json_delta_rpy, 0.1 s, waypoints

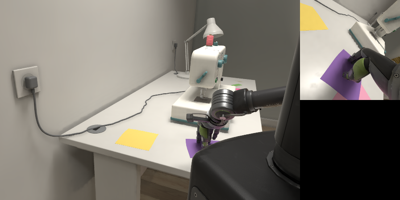R 519 -262 746, 0 1 -100, 91 -42 0, 39, tips 16 22 113, 25 77 114, 6 78 114, -11 79 111, -28 79 98. Camera -41 184 1133, 87 -38 -32, -38 -92 4

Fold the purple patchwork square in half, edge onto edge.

{"arm": {"position": {"x": -1.2, "y": 2.4, "z": -6.4}, "rotation": {"roll": -0.1, "pitch": 0.2, "yaw": -0.9}, "thumb": {"thumb_x": 0.5, "thumb_y": -0.5, "thumb_z": 0.3}, "index": {"index_x": 0.0, "index_y": 0.9, "index_z": 0.0}, "middle": {"middle_x": 0.1, "middle_y": 0.2, "middle_z": -0.4}, "ring": {"ring_x": 0.0, "ring_y": 0.7, "ring_z": -0.1}, "little": {"little_x": 0.9, "little_y": 0.8, "little_z": -0.4}}}
